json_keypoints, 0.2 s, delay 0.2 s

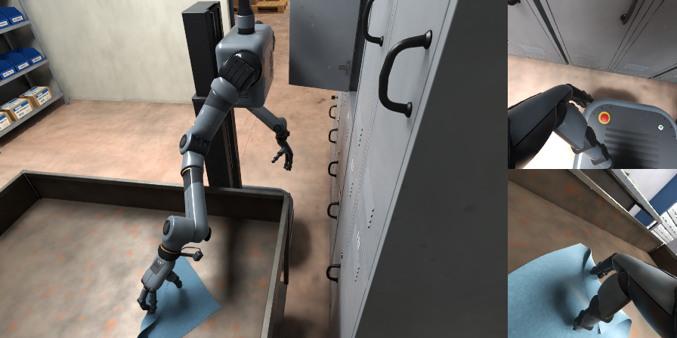R -83 -754 630, -1 -2 -100, -54 -84 2, 87, tips 18 -4 124, 28 97 126, 6 102 125, -13 40 67. L 154 177 442, -32 -65 -69, -65 -38 65, 96, tips 17 13 122, 29 -106 123, 6 -107 125, -18 -107 121. Camera 328 -1198 1501, -18 77 -62, 98 19 -6
{"right": {"points": [-81.9, -750.9, 749.9, -54.3, -708.3, 628.7, -112.0, -798.8, 631.2], "thumb": [17.5, -4.2, 124.1], "index": [28.2, 97.4, 126.1], "middle": [5.6, 101.8, 124.9], "ring": [-13.1, 40.2, 66.8]}, "left": {"points": [191.5, 255.1, 525.3, 115.6, 155.3, 480.2, 191.4, 199.3, 404.2], "thumb": [17.1, 12.6, 122.0], "index": [29.1, -106.2, 123.4], "middle": [5.6, -107.0, 124.6], "ring": [-18.0, -107.0, 121.0]}}

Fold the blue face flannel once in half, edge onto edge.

{"right": {"points": [-87.3, -724.7, 770.9, -59.7, -698.3, 649.7, -120.4, -756.1, 652.3], "thumb": [17.0, 8.0, 124.1], "index": [26.8, 86.3, 124.9], "middle": [5.6, 84.4, 125.0], "ring": [-13.1, 40.2, 66.9]}, "left": {"points": [191.5, 255.4, 525.0, 115.6, 155.5, 480.0, 191.3, 199.5, 404.0]}}
